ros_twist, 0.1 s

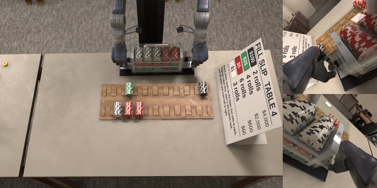R 276 -144 40, 0 0 -100, 100 1 0, 6, tips 1 31 125, 28 60 125, 7 44 69, -10 42 61, -22 41 55. L 290 225 60, 0 0 -100, -100 0 0, 13, tips 17 -27 124, 15 -66 125, 6 -45 63, -11 -43 56, -22 -41 51. Base. Camera 1061 -5 1303, -43 -3 -90, -1 100 -3

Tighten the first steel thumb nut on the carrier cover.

right_twist: {linear: {x: 0.000, y: 0.000, z: 0.000}, angular: {x: 0.00, y: 0.00, z: 0.00}}
right_gripper: {position: 0.000}
right_thumb: {thumb_x: 0.021, thumb_y: -0.005, thumb_z: -0.007}
right_index: {index_x: -0.014, index_y: 0.004, index_z: -0.003}
right_middle: {middle_x: 0.000, middle_y: 0.000, middle_z: 0.000}
right_ring: {ring_x: 0.000, ring_y: 0.000, ring_z: 0.013}
right_little: {little_x: 0.000, little_y: 0.000, little_z: 0.000}
left_twist: {linear: {x: 0.000, y: 0.000, z: 0.000}, angular: {x: 0.00, y: 0.00, z: 0.00}}
left_gripper: {position: 0.000}
left_thumb: {thumb_x: 0.000, thumb_y: 0.000, thumb_z: 0.000}
left_index: {index_x: 0.000, index_y: 0.000, index_z: 0.000}
left_middle: {middle_x: 0.000, middle_y: 0.000, middle_z: 0.000}
left_ring: {ring_x: 0.000, ring_y: 0.000, ring_z: 0.000}
left_little: {little_x: 0.000, little_y: 0.000, little_z: 0.000}
cmd_vel: {linear: {x: 0.000, y: 0.000}, angular: {z: 0.00}}
